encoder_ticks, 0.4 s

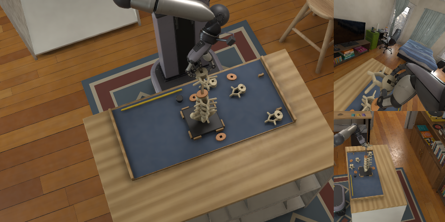R joints 144 29 57 113 93 98 -16, 478 -118 1171, 47 2 -88, 5 -100 1, 23, tips 13 15 91, 13 64 92, 5 38 53, -8 37 46. Torso joints 808. Base. Camera 1181 -386 2475, -43 8 -90, 33 94 -7
3681,2375,2698,3335,3111,3168,1864,23,13,15,91,13,64,92,5,38,53,-8,37,46,808,0,0,2048

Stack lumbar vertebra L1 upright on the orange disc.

3670,2372,2691,3345,3101,3157,1881,8,14,32,85,16,46,85,5,38,53,-8,37,46,808,0,0,2048
